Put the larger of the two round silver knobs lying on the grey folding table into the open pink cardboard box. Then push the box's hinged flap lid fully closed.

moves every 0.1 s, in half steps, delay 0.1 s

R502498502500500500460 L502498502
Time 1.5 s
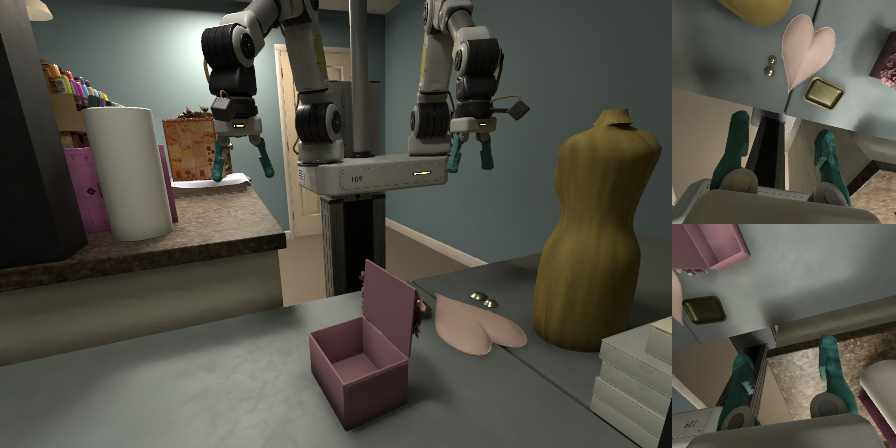C515 R461516388500600500406500466072e483425453 L568519411500600500406500466072e573427478

R514504506500500500460 L514498508
R534516510500500500460 L534498518
R560530514 L562498532
R582542517 L586500543
R598550519498500500461 L600500549
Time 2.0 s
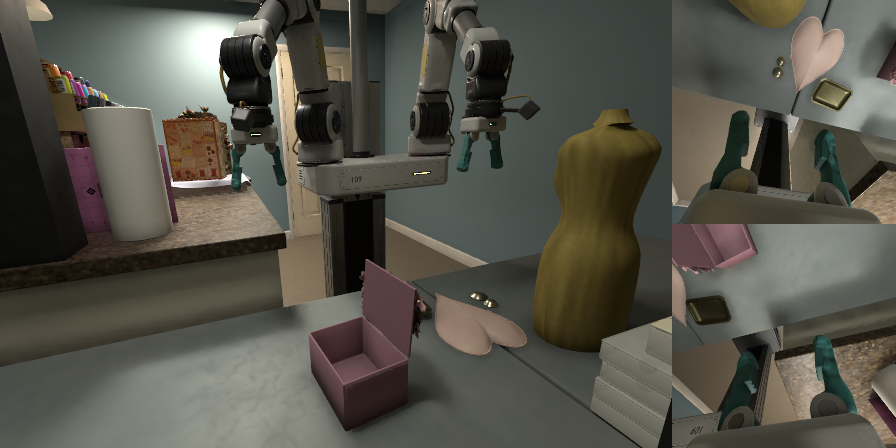C515 R469521390500600500406500466051e484425454 L577519415500600500406500466072e574426481

R602552521 L606498551
R602552523 L606498553
R600552521 L604498551
R602554521 L602498549
R602554521 L598500547
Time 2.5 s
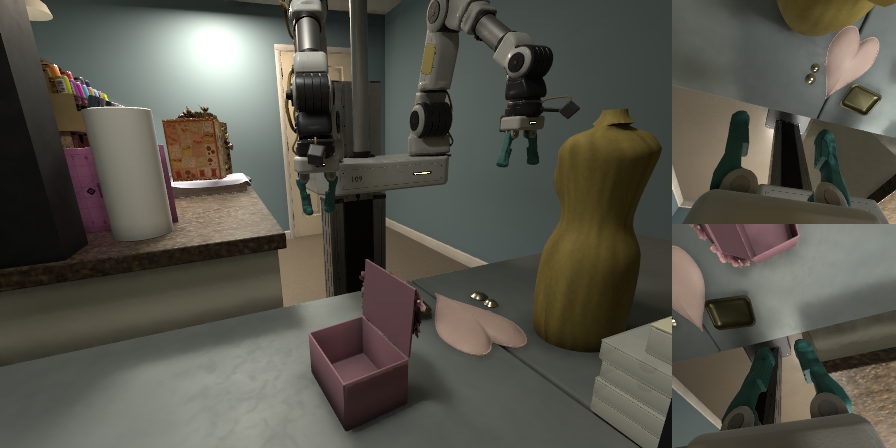C515 R495535394499600500406499466023e488426450 L603519427499600500406499466072e578424488

R602554521 L580500541
R600554521 L558498530
R600554521 L534498516
R600552519
R602554519
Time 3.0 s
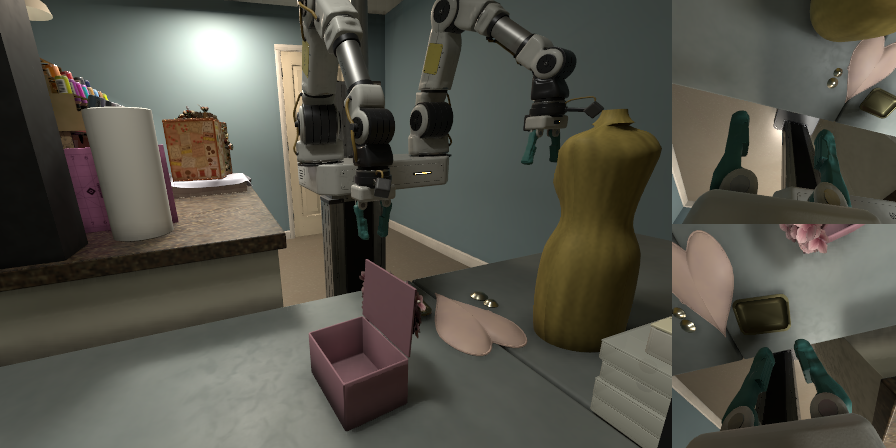C515 R521549399499600500406499466023e498432439 L619519434500600500406500466072e582424489

R602554519 L498498502
R602554519
R602554519
R600554519
R600554519
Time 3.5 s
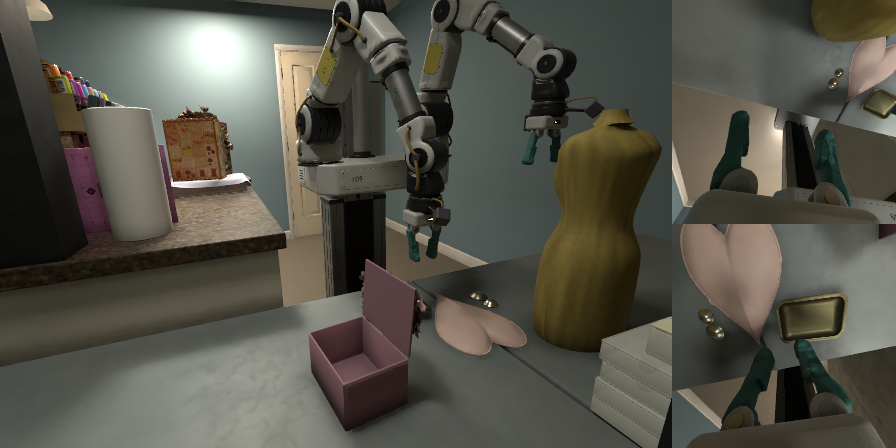C515 R547563404499600500406499466023e516443432 L619519434500600500406500466072e582424489

R600554519
R600554519
R598552519
R594548517
R574538515
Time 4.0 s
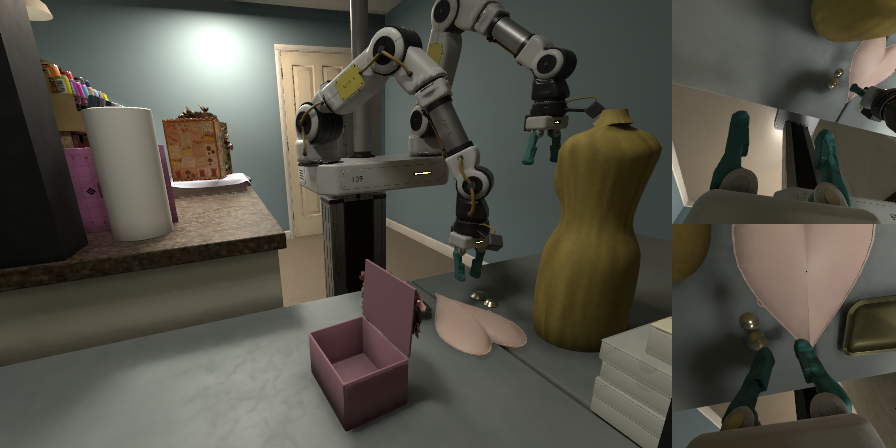C515 R570576408499600500406499466023e534459432 L619519434500600500406500466072e582424489

R552526510 L498498502
R530514504
R512506502
R502502500
R500500500
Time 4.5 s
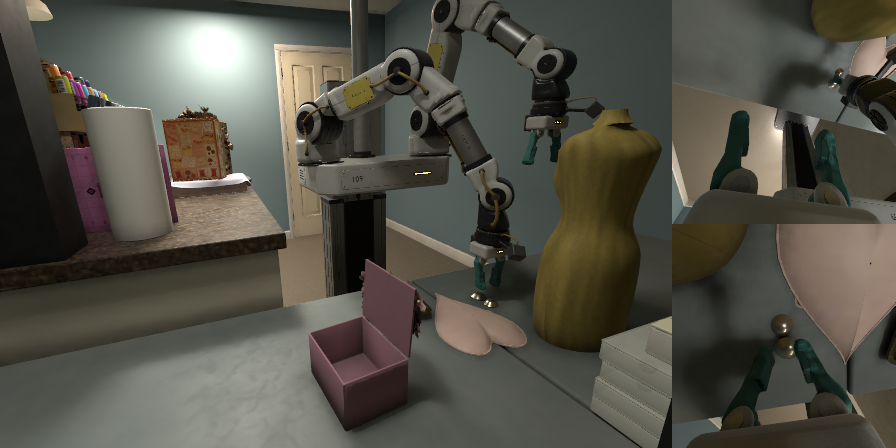C515 R582583410499600500406499466023e541468434 L619519435500600500406500466072e582424489

hold
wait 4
R496496500 L494496502
hold
hold
hold
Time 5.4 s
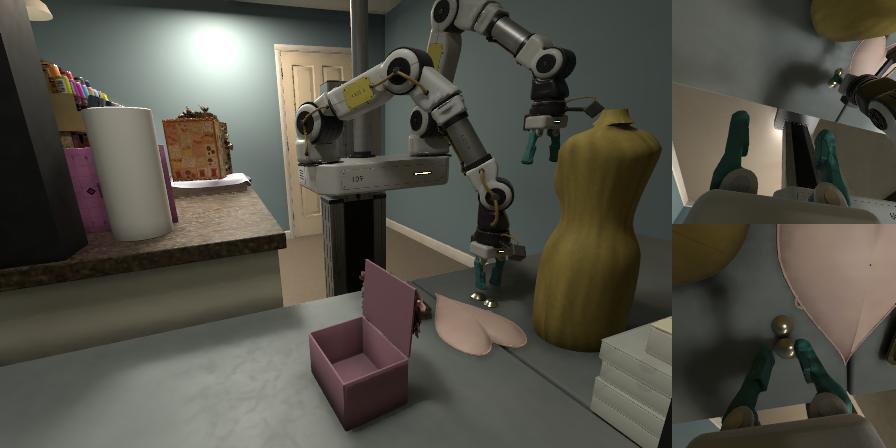C515 R582583410500600500406500466023e541468434 L618519435500600500406500466072e581424489

R498516502
R496532502
R496540502
R496538506502500500500
R492524516506500502500
R486506530510500502500
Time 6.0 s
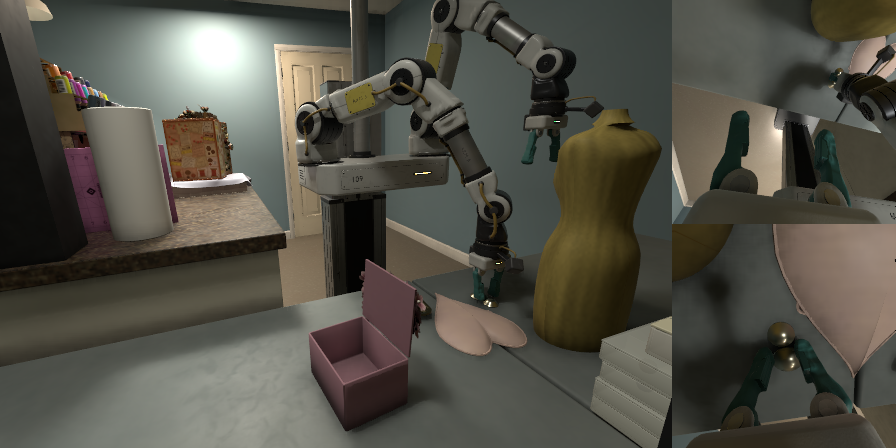C515 R582590411499600500406500466023e542474433 L618519435500600500406500466072e581424489

R482498548516500504500
R476496562522500508500
R471498572526500510500
R471498578528500510500
R469498582530500510500e486506482
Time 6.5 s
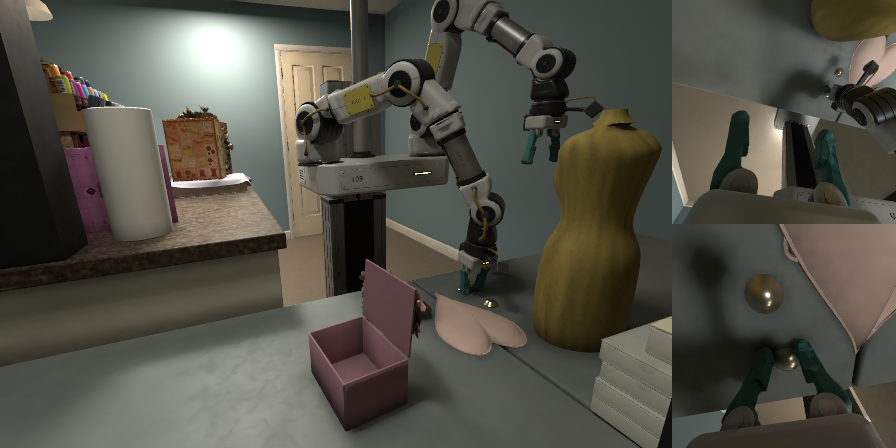C515 R577591423494599515406500466023e541474431 L618519435500600500406500466072e581424489

R469496580530500510500
R469498576530500510500
R474498568526500508500
R480500550520500506500
R488500534512500504500
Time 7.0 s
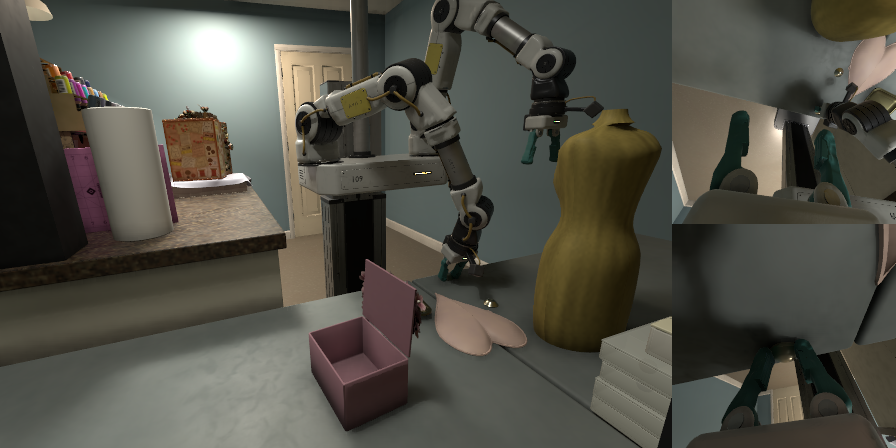C515 R570591442486591538406500466023e538475428 L618519435500600500406500466072e581424489

R492500518508500502500
R494500510504500502500
R496500504
hold
hold
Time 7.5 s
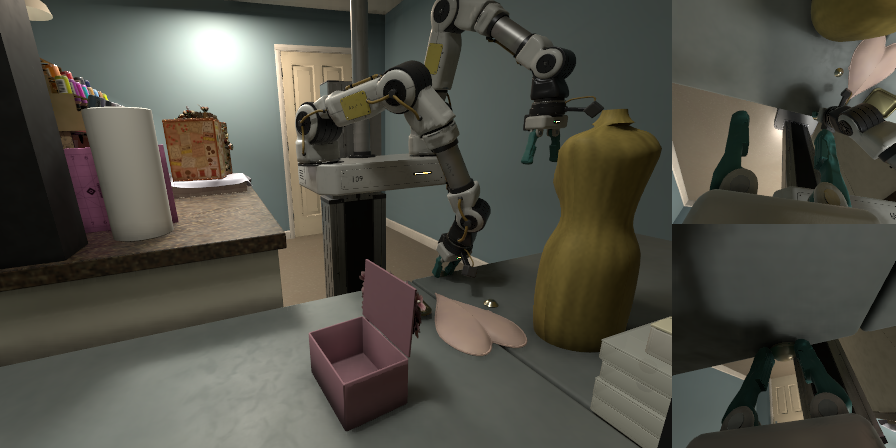C515 R569591446484588544406500466023e538476427 L618519435500600500406500466072e581424489

R496500508
R494500512
R494500512
hold
hold
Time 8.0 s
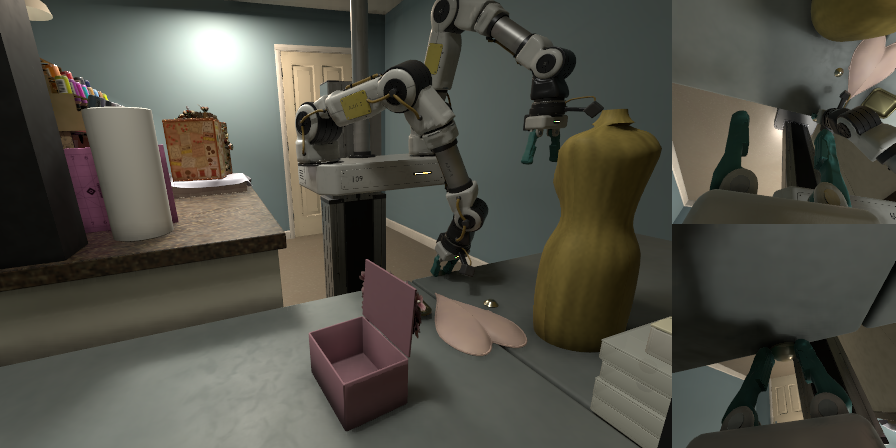C515 R568591448484588544406500466023e538476427 L618519435500600500406500466072e581424489

R498500502
hold
hold
R498500502500500500524
hold
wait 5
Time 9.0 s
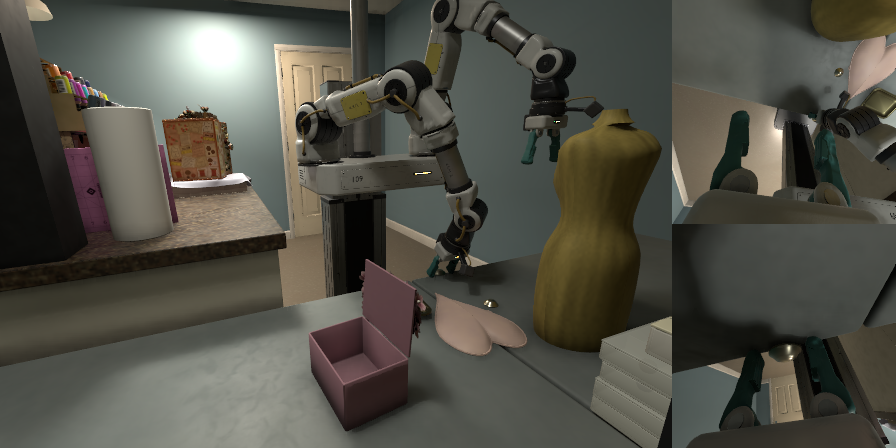C515 R568591448484588544406500466047e538476428 L618519435500600500406500466072e581424489

hold
R494496512
R490494524
R488496532
R488500530 L498498502
R492506520
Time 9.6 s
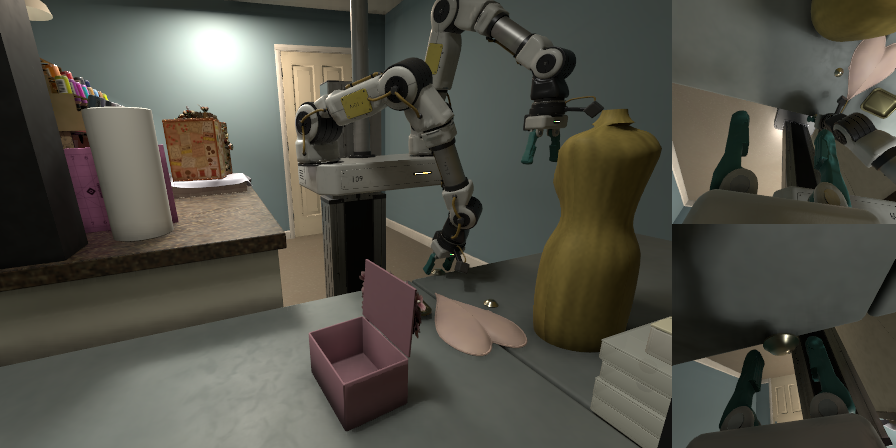C515 R566590453484588544406500466047e539475428 L618519435500600500406500466072e581424489

R494514510
R498518500
R500518494
R500512496
hold
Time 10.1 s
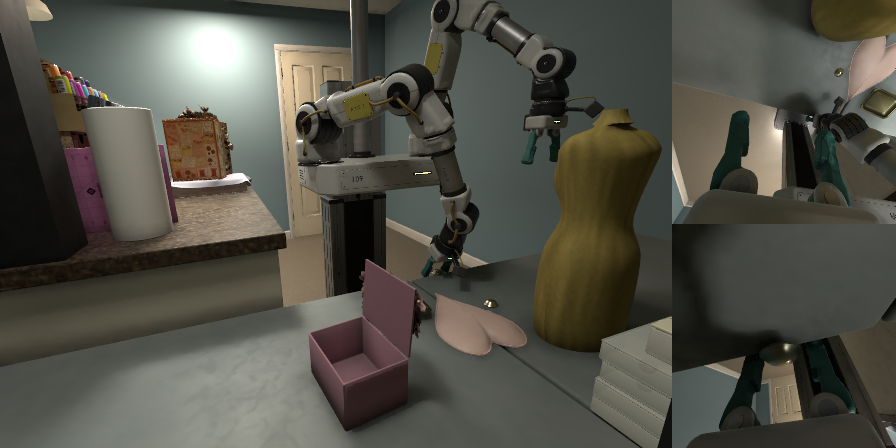C515 R566594454484588544406500466047e540478429 L619519435500600500406500466072e581424489

hold
R498498500
hold
R498498500500500500460
R498498500500500500460
R498500500500500500460
R498500500500500500460
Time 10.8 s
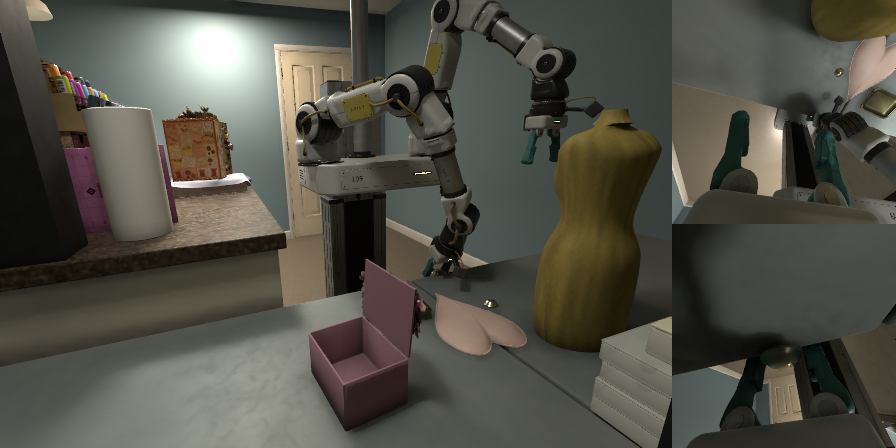C515 R566595454484588544406500466034e540478429 L618519435500600500406500466072e581424489

hold
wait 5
R496478500
R490454494498500498500
R470440476496498498500
R446440456492498496500
